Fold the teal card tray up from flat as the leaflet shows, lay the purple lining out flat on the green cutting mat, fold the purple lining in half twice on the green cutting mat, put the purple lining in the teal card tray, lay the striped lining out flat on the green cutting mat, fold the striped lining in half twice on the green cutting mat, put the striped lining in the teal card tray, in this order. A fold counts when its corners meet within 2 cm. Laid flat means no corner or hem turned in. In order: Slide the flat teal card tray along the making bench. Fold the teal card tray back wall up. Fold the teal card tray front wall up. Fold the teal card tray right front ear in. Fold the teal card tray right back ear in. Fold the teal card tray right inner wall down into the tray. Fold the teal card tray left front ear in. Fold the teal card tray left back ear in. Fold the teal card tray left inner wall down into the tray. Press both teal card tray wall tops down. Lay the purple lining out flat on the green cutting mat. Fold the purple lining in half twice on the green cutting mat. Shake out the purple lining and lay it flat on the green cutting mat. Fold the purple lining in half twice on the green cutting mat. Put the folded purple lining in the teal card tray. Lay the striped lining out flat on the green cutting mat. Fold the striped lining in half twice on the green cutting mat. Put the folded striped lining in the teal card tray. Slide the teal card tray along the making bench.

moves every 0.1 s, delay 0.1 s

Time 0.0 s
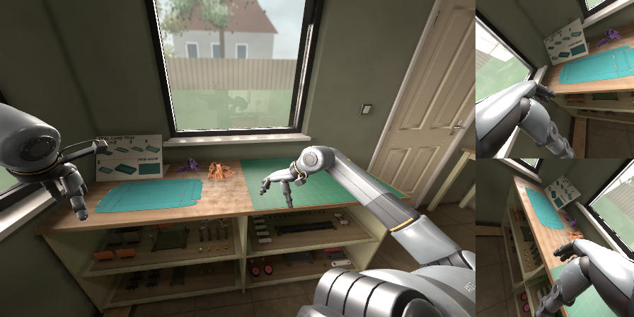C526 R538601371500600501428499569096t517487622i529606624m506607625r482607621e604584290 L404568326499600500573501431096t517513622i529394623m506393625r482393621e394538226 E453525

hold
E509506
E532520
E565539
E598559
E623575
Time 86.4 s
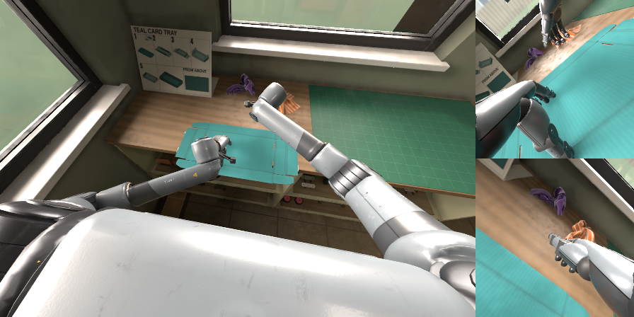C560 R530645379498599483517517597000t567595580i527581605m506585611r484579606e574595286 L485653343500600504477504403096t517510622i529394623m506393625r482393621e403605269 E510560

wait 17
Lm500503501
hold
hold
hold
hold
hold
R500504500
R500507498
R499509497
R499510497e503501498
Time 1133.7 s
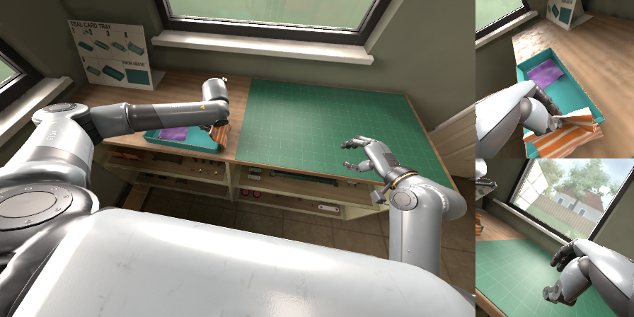C560 R592615316483585550500450586041t517518623i526576625m506576625r485576621e576612191 L473634368527595514595475482000t515463624i524449625m506450625r487452621e409570308 E510560

L489508502500500499500
L488508502e493497496
L488508502
L488508502500499499500
L489509501
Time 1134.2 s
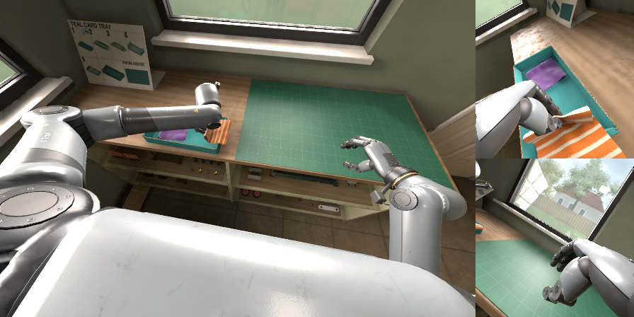C560 R592615316483585550500450586041t517518623i526576625m506576625r485576621e576612192 L467639369528595514595475482000t515463624i524449625m506450625r487452621e405570305 E510560

L489508502500500499500
L488508502
L488508502
L489508502500500499500
L488507501
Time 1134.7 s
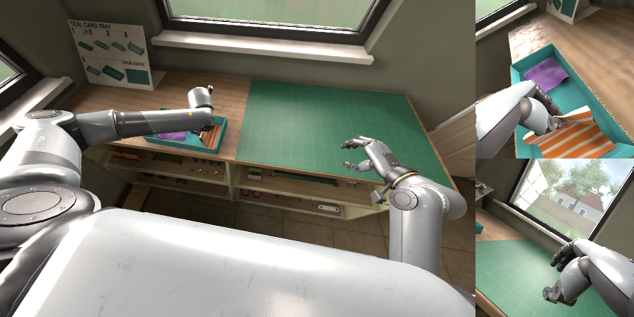C560 R592615316483585550500450586041t517518623i526576625m506576625r485576621e576612192 L461644370529595514595473483000t515463624i524449625m506450625r487452621e402570303 E510560

L488507501499500499500
L488507502
L490506502500500499500
L491506501500500499500
L493505501500500499500
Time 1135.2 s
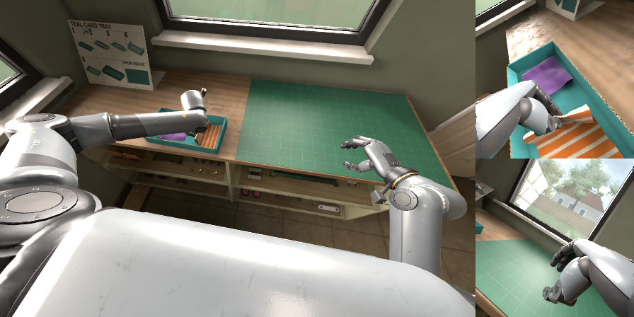C560 R592615316483585550500450586041t517518623i526576625m506576625r485576621e576612191 L454647371531594513594471483000t515463624i524449625m506450625r487452621e400570300 E510560

L494503501
hold
hold
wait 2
L499500500t503484495m500504498
L498499500t502490497i500504498m500499499r500495501
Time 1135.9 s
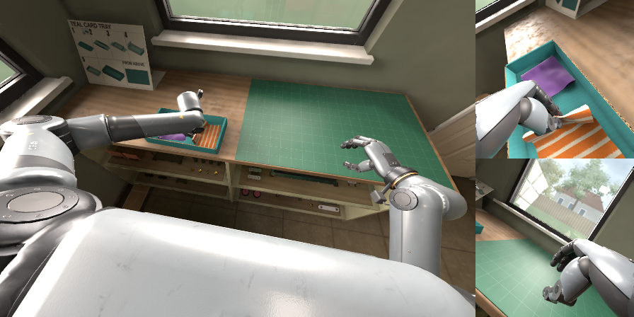C560 R592615316483585550500450586041t517518623i526576625m506576625r485576621e576612192 L452649371532594513594470483000t515463624i524449625m506450625r487452621e399570299 E510560

L498499501t502502499i501490501m500489500r499490500
L498498501t501511499i501484500m500487500r498481500
L497497501t501514500i501485500m500484500r499485500
L497496500t500511500i501489499m500490500r499490500
L498496500i500496499r500495500
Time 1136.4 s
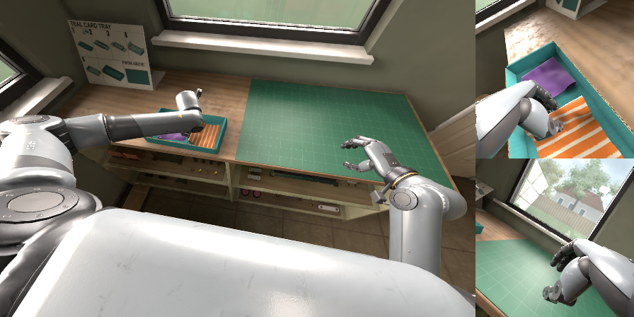C560 R592615316483585550500450586041t517518623i526576625m506576625r485576621e576612191 L451648371532594513594470483018t517471623i525436625m506437625r486436621e398570299 E510560

L498496500t500501500
L498495500
L497494500e498493500
L497492501
L496490501
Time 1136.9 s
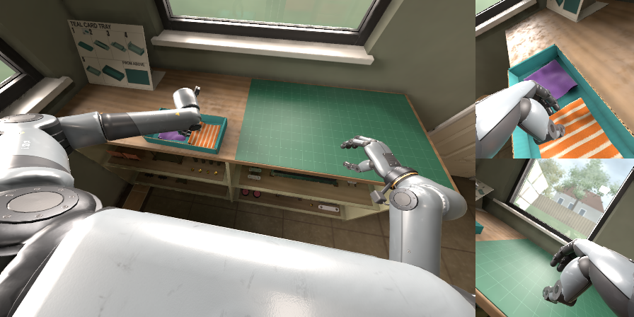C560 R592615316483585550500450586041t517518623i526576625m506576625r485576621e576612191 L449645372532594513594471483027t517475624i525432624m506431625r485431621e397567298 E510560

L495486500
L495482501
L497479501
L497478500
L499478500
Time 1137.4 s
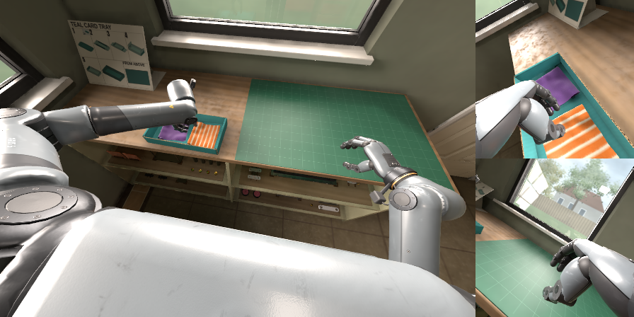C560 R592615316483585550500450586041t517518623i526576625m506576625r485576621e576612191 L447638372532594514594470483027t517475624i525432624m506431625r485431621e395564297 E510560

L500477500
L501481500
L500485500
L500492500
hold
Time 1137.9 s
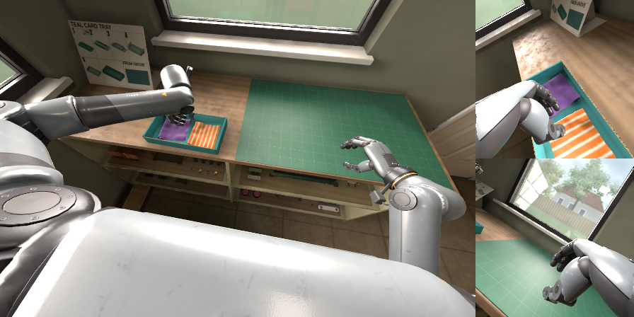C560 R592615316483585550500450586041t517518623i526576625m506576625r485576621e576612191 L447627372532594514594471483027t517475624i525432624m506431625r485431621e393559297 E510560

hold
hold
L500496498500501501500t500505500i501494500m500495500r500495500
L500491495501503502500t500511500i501489500m500489500r499489500
L499487493501505503500t500516500i501484500m500486500r499488500
L499485491501506505500t500518500i502483500m500484500r499486500e496488497
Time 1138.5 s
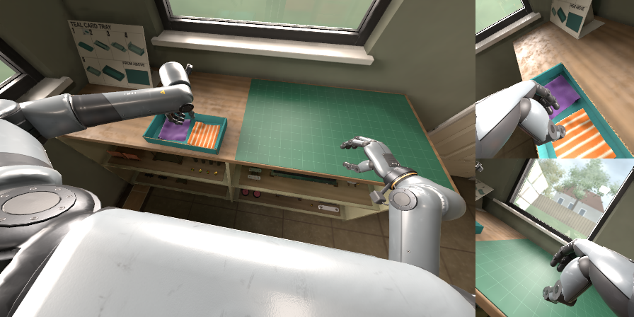C560 R592615316483585550500450586041t517518623i526576625m506576625r485576621e576612191 L447625371531594513594472481037t517479624i526426624m506426625r485426621e392558296 E510560

L499484490501507506500t500518500i502483500m500482500r499484500
L499484488501508506500t500518499i502483500m500481499r498480500
L500485486502509505500t500517498i502484499m500482499r498483500
L501487485502511505500
L502489485502511505500m500494500r499493499
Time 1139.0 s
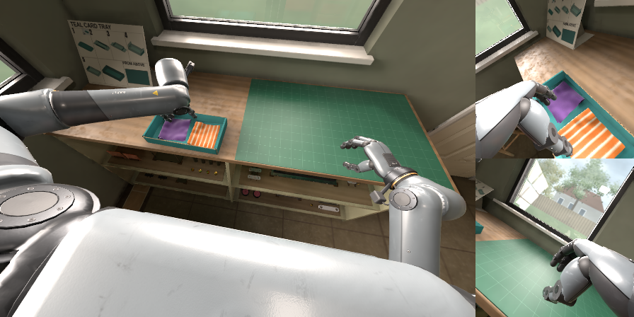C560 R592615316483585550500450586041t517518623i526576625m506576625r485576621e576612191 L446616364522597512592483465096t517510623i529396624m506396624r482398622e388551292 E510560

L502490485501511505500
L502491485501511504500
L502491484501511504500
L503491484502511505500
L503492484502511505500
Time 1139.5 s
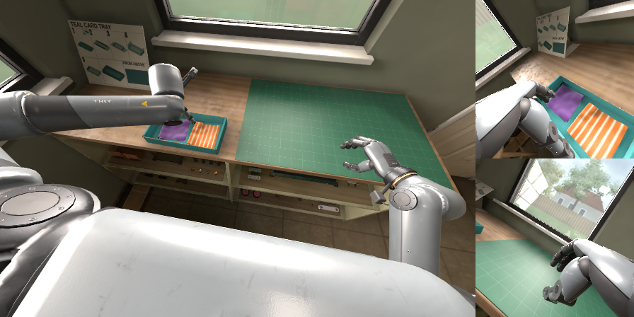C560 R592615316483585550500450586041t517518623i526576625m506576625r485576621e576612191 L447611356517598511585491448096t517513622i529394623m506393624r482393621e386547287 E510560

L503494484502511504500
L505496485502512503500e494507487
Re499499499 L510498488502511503500e494537489
L504500491502507502500e496561485
L499500494502504501500e501569480
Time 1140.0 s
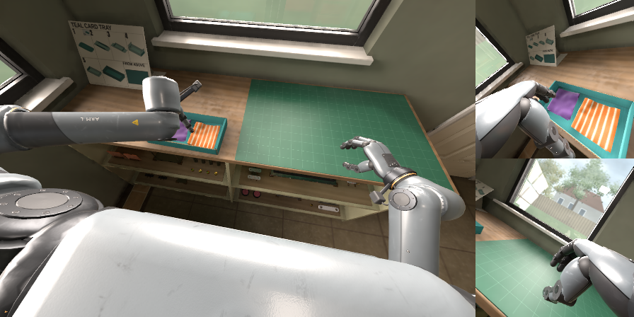C560 R592616316483585550500450586041t517518623i526576625m506576625r485576621e576612192 L450608349512599512572500430096t517513622i529394623m506393624r482393621e382551282 E510560

L498500494502504501500e507568479
L499499492502505502500e518573477
L501499489502506503500e534586470
L502499488503507503500e552589463
L503501488503508503500e565579460
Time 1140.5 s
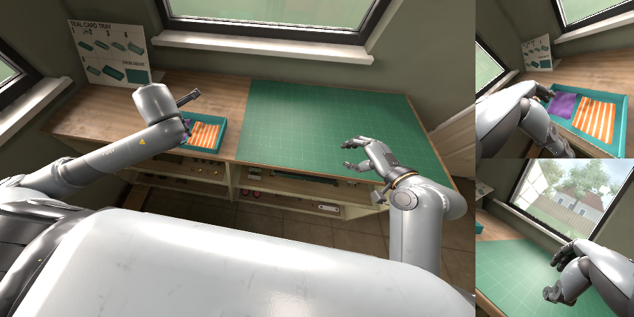C560 R592615316483585550500450586041t517518623i526576625m506576625r485576621e576612191 L450607344510598515563505423096t517513622i529394623m506393624r482393621e396600264 E510560

L502501488502508504500e572563461
L501500490502506503500e568544468
L501501492501504502500e558528475
L501501495e535514486
hold
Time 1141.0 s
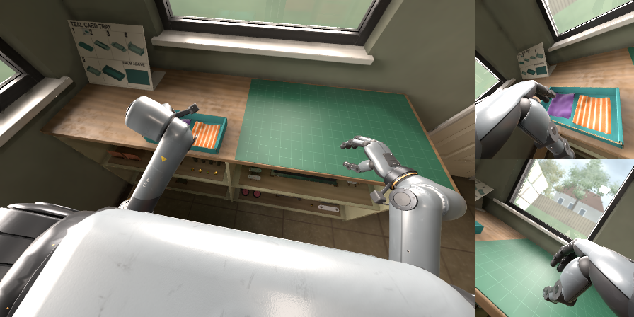C560 R592615316483585550500450586041t517518623i526576625m506576625r485576621e576612192 L450607339508598517554511416096t517513622i529394623m506393624r482393621e423620250 E510560

hold
hold
L502502502500502500500t500498501i500502501m500503500r500504500
L502505503500504501500t500492502i499508501m500509500r501509500
L502507503499506501500t500489502i499511501m500512500r501513500
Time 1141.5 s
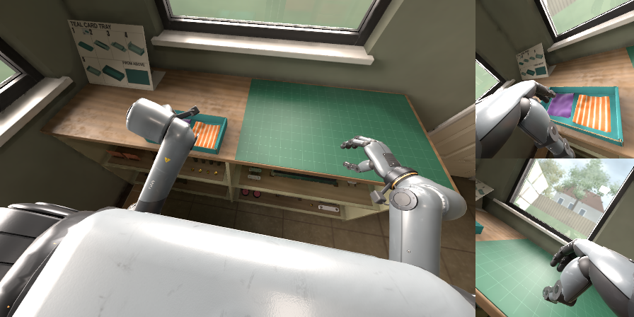C560 R592615316483585550500450586041t517518623i526576625m506576625r485576621e576612192 L450607338508598517553511416096t517513622i529394624m506393624r482394621e426621249 E510560

L502509504499508501500t500487501i499512500m500512500r501513500
L503510505499510501500i499511500m500512500r501513500
L503511505498512501500t500494500i499512500m500512500r501513500
L504512506498512501500i499512500m500512500r501513500
L504512506499512501500t500497498i499512500m500512500r501512500
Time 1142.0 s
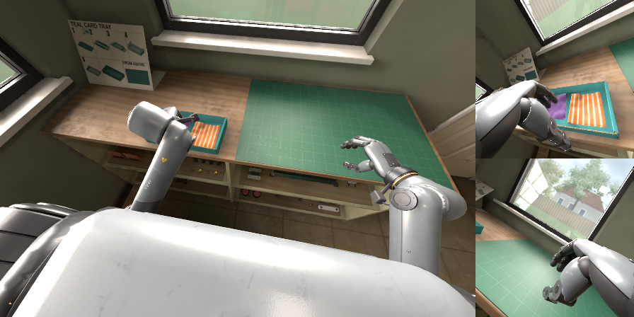C560 R592615316483585550500450586041t517518623i526576625m506576625r485576621e576612192 L452613341508599513535509407066t517497625i527415625m506414624r484416621e423620247 E510560

L503513506499512502500t500492499i499512500m500512500r501512500
L504514505498512502500t500489500i499512500m500512500r501510500
L504515505498512501500t500488500i500505500m500505500r500505500
L504517505499512501500t500488500i500504500m500505500r500503500
L504518505499512502500t500489500
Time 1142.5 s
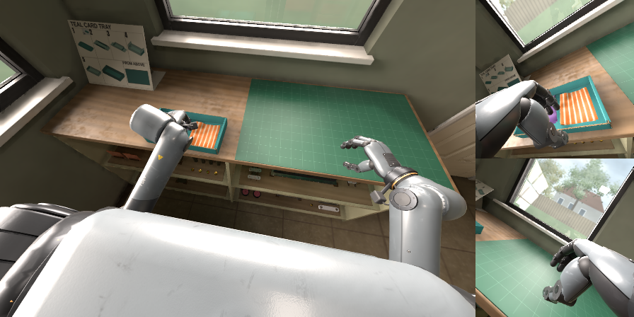C560 R592615316483585550500450586041t517518623i526576625m506576625r485576621e576612192 L454620344507599508515507401040t517487624i526430625m506429625r485431621e420618246 E510560

L503520504499512502500t500499500i500503500m500502500
L503521504499512501500t500496499i500504499m500503499
L503520504499511501500t500496500i500500499m500501500
L502518503499510502500t500495500i500501500
L502516503499509501500t500499500i500498500m500499500
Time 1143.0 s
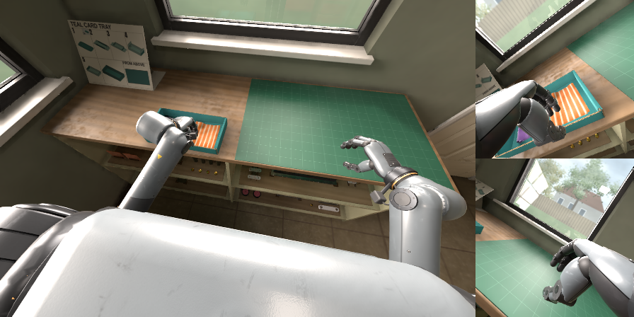C560 R592615316483585550500450586041t517518623i526576625m506576625r485576621e576612192 L456631346505600504491505401026t517476623i525434624m506433624r486432621e415616245 E510560

L502513503500507501500t500499500i500499501m500499500
L502510502500505501500
L501506501500503500500
hold
hold
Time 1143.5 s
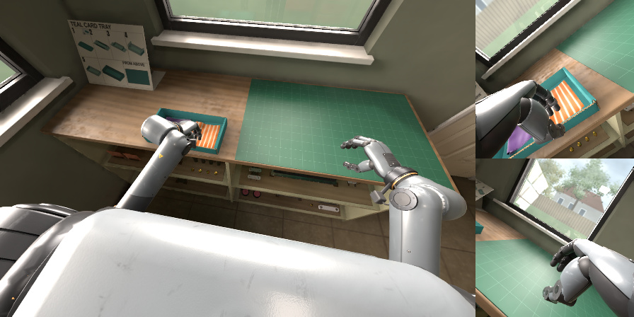C560 R592615316483585550500450586041t517518623i526576625m506576625r485576621e576612192 L457637347504600503481504402026t517474623i525432625m506432624r486432621e413615245 E510560

L500500499
L500502499
L500504500
L500505500
L500506500
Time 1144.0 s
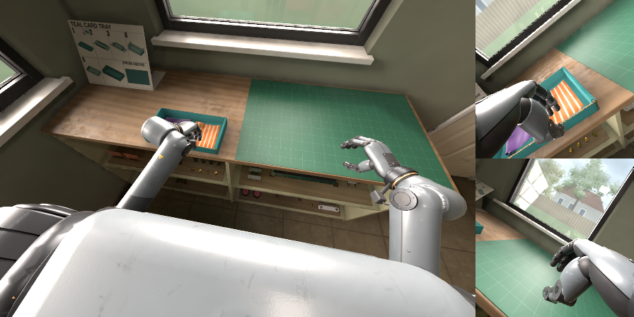C560 R592615316483585550500450586041t517518623i526576625m506576625r485576621e576612192 L456638347504600503481504402026t517474623i525432625m506432624r486432621e413615244 E510560

L500506500
L500506500
L500506500
L500506500
L500506500
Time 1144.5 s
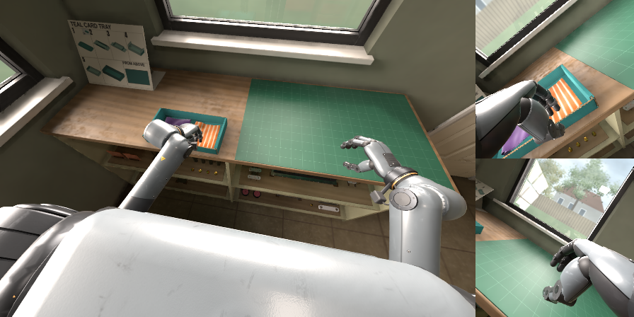C560 R592615316483585550500450586041t517518623i526576625m506576625r485576621e576612192 L457641347505600503481504402026t517474623i525432625m506432624r486432621e414616243 E510560

L500505500
L500505500
L500506500
L500506500
L500505500
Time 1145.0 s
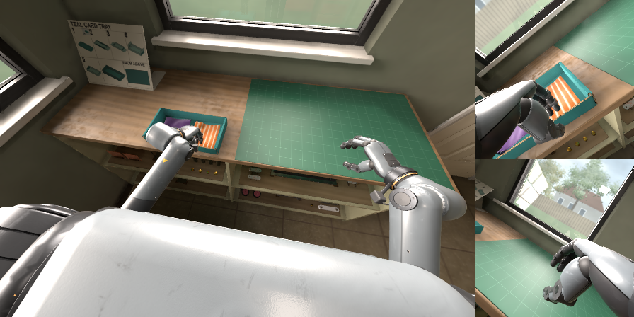C560 R592615316483585550500450586041t517518623i526576625m506576625r485576621e576612192 L457644347504600503481504402026t517474623i525432625m506432624r486432621e414616242 E510560

L499505500
L500506500
L500504500
hold
hold
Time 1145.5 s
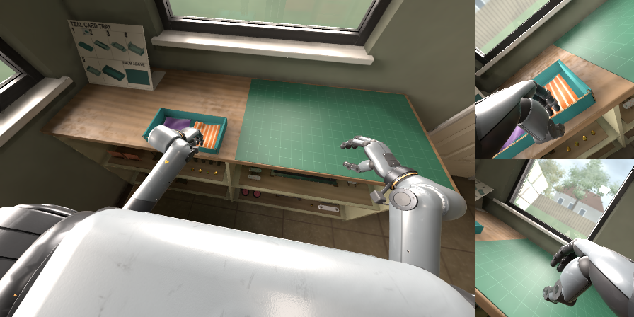C560 R592615316483585550500450586041t517518623i526576625m506576625r485576621e576612192 L456647347505600503481504402026t517474623i525432625m506432624r486432621e414616242 E510560

L500500500t500495500i499506499m500504500r500504500
hold
Li499506500m500505500r500505500
Lt500496500i500504500m500505500r500505500
Lt500496500i500504500m500505500r500504500
Lt500496500i500505500m500505500r500505500
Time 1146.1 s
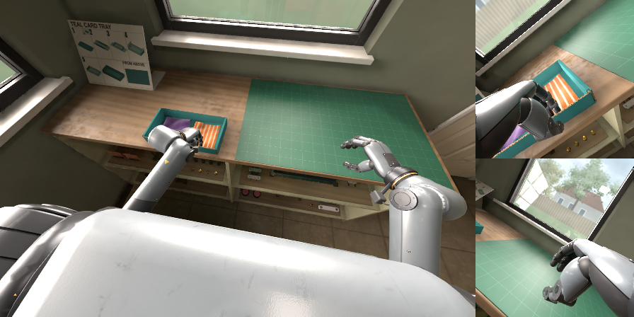C560 R592615316483585550500450586041t517518623i526576625m506576625r485576621e576612192 L456647347505600503481504402013t517468624i525440625m506438624r486438621e414616242 E510560

Lt500496500i500505500m500505500r500505500
Lt500496500i500505500m500505500r500505500
Lt500496500i500505500m500505500r500505500
Li500504500m500505500r500505500
Lt500498499i500501499m500500499r501506500
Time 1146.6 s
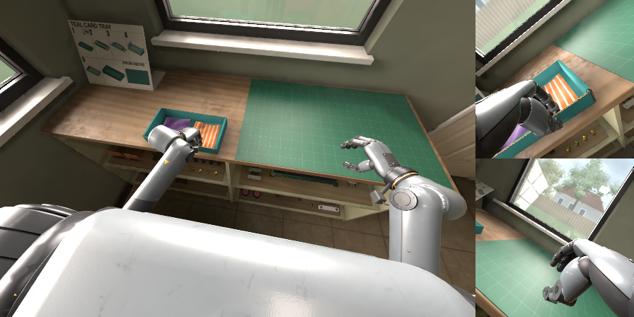C560 R592615316483585550500450586041t517518623i526576625m506576625r485576621e576612192 L456647347505600503481504402001t517463624i524446625m506446625r487445621e414616242 E510560

Lt500494498i500503498m500500499
Lt501490497i500504498m500500499r500502499
Lt501489496m500501499r500503499
Lm500502499
Li500505498r500503499
Lt501490497
L498500501
L495499502
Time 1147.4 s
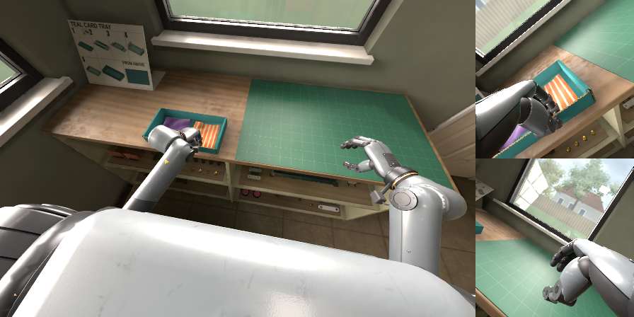C560 R592615316483585550500450586041t517518623i526576625m506576625r485576621e576612191 L456647347504600503481504402000t517463623i524447624m506446624r487448622e414616242 E510560

L491499504
L490499505
L490499505
L490499505
L489499506
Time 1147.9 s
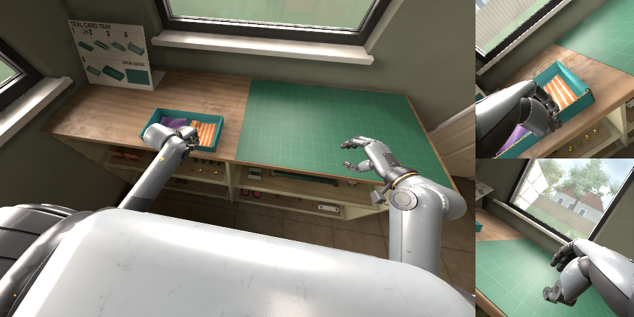C560 R592615316483585550500450586041t517518623i526576625m506576625r485576621e576612191 L452647349505600503481504402000t517462623i524447624m506446624r487448621e413615243 E510560

L488499506
L488499506
L487500506
L487500506
L487499507
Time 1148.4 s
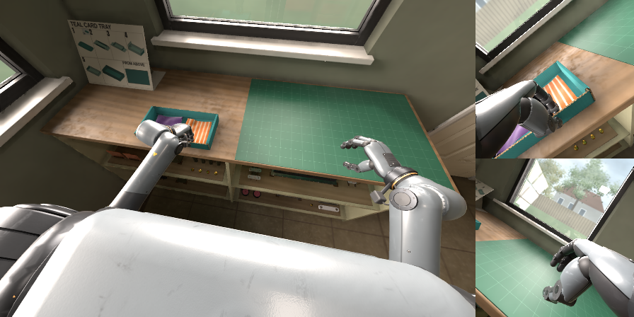C560 R592615316483585550500450586041t517518623i526576625m506576625r485576621e576612191 L446646353505600503481504402000t517462623i524447624m506446624r487448621e410614244 E510560

L486499508
L485499508
L485499507
L485499507500499500500m500501500r500503498
L484500508
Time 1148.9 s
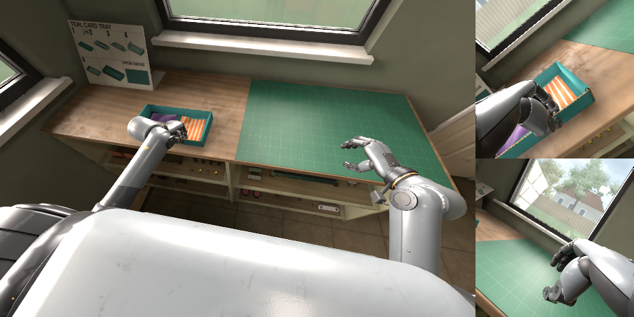C560 R592615316483585550500450586041t517518623i526576625m506576625r485576621e576612191 L438646357505600503481504402000t517462623i524447624m506446624r487448621e407612247 E510560

L485500508
L484500508
L483500508
L484499508
L484499508
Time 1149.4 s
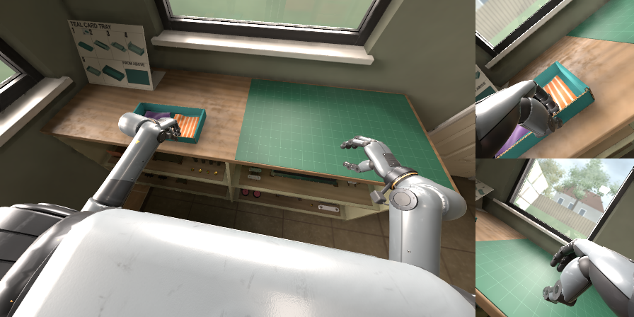C560 R592615316483585550500450586041t517518623i526576625m506576625r485576621e576612191 L430646361505600503482504402000t517462623i524447624m506447624r487448621e405610250 E510560

L484500509
L484500509
L484499508
L484499508
L484500508
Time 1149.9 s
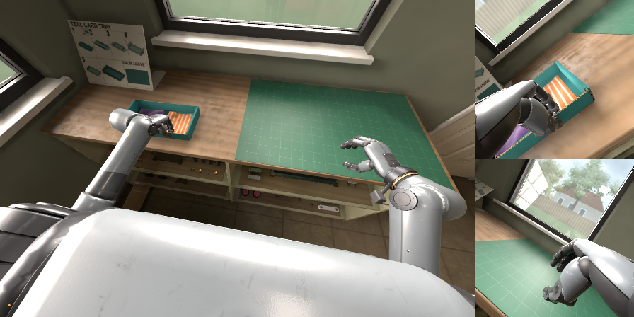C560 R592615316483585550500450586041t517518623i526576625m506576625r485576621e576612191 L421646366505600503482504402000t517462623i524447624m506447624r487448621e402608253 E510560

L483500508
L483500508
L484499509
L484499509
L484500508
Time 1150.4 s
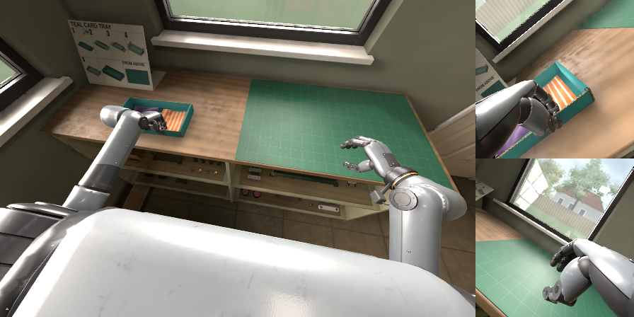C560 R592615316483585550500450586041t517518623i526576625m506576625r485576621e576612192 L411646371505600503481504402000t517462623i524447624m506447624r487448621e399605258 E510560

L485500508
L484499508
L485499507
L485499507
L485500507
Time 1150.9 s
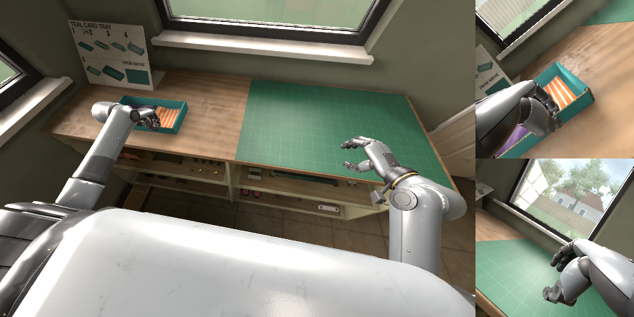C560 R592615316483585550500450586041t517518623i526576625m506576625r485576621e576612191 L403646375505600503482504402000t517462623i524447624m506447624r487448621e398603261 E510560

L486500507
L486500507
L487500507
L487499506t502491497i500504499m500502499r500502499
L488499505
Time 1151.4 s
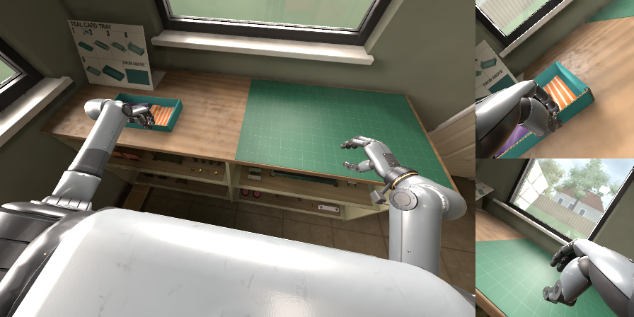C560 R592615316483585550500450586041t517518623i526576625m506576625r485576621e576612192 L396646379505600503482504402000t517462623i524447624m506447624r487448621e397600266 E510560

L488499506
L489499506
L490500505
L490500505
L490500504
